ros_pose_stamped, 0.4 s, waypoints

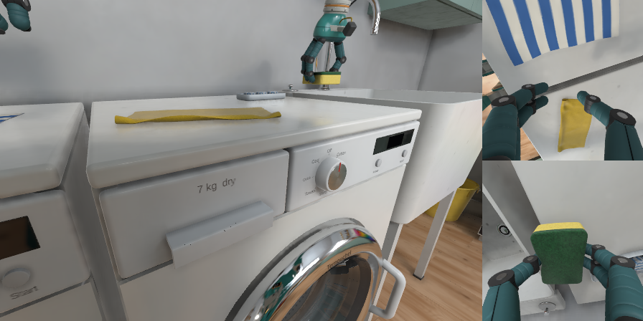R 614 -595 68, 19 -5 -98, 25 97 0, 50, tips 0 -34 146, 12 32 147, -12 32 147. L 528 21 126, 18 -6 -98, 93 -31 19, 44, tips 0 31 145, 12 -30 147, -12 -30 146. Camera 170 -50 64, 79 -50 -36, -53 -85 0
right_pose: {position: {x: 0.6137, y: -0.5946, z: 0.0679}, orientation: {x: 0.126, y: 0.987, z: -0.013, w: 0.096}}
right_gripper: {position: 0.0497}
right_thumb: {thumb_x: 0.0000, thumb_y: -0.0345, thumb_z: 0.1460}
right_index: {index_x: 0.0115, index_y: 0.0323, index_z: 0.1470}
right_middle: {middle_x: -0.0115, middle_y: 0.0323, middle_z: 0.1469}
left_pose: {position: {x: 0.5281, y: 0.0210, z: 0.1255}, orientation: {x: 0.809, y: 0.581, z: 0.056, w: 0.075}}
left_gripper: {position: 0.0438}
left_thumb: {thumb_x: 0.0000, thumb_y: 0.0310, thumb_z: 0.1454}
left_index: {index_x: 0.0115, index_y: -0.0298, index_z: 0.1465}
left_middle: {middle_x: -0.0115, middle_y: -0.0299, middle_z: 0.1463}

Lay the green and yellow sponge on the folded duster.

right_pose: {position: {x: 0.6041, y: -0.5415, z: 0.0774}, orientation: {x: -0.013, y: 0.995, z: 0.001, w: 0.099}}
right_gripper: {position: 0.0354}
right_thumb: {thumb_x: 0.0000, thumb_y: -0.0314, thumb_z: 0.1457}
right_index: {index_x: 0.0115, index_y: 0.0300, index_z: 0.1469}
right_middle: {middle_x: -0.0115, middle_y: 0.0295, middle_z: 0.1464}
left_pose: {position: {x: 0.5282, y: 0.0212, z: 0.1255}, orientation: {x: 0.809, y: 0.581, z: 0.056, w: 0.075}}
left_gripper: {position: 0.0439}
left_thumb: {thumb_x: 0.0000, thumb_y: 0.0312, thumb_z: 0.1453}
left_index: {index_x: 0.0115, index_y: -0.0299, index_z: 0.1465}
left_middle: {middle_x: -0.0115, middle_y: -0.0300, middle_z: 0.1463}
